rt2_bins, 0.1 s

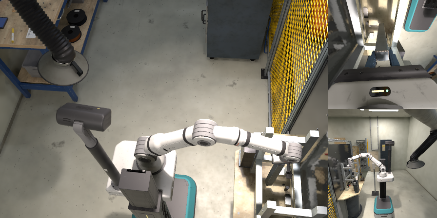R 65 -647 391, 16 3 -99, -14 99 0, 35. Camera -544 -319 1944, 48 15 -87, 13 -99 -10

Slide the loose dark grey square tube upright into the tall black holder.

0 127 129 141 127 128 113 255
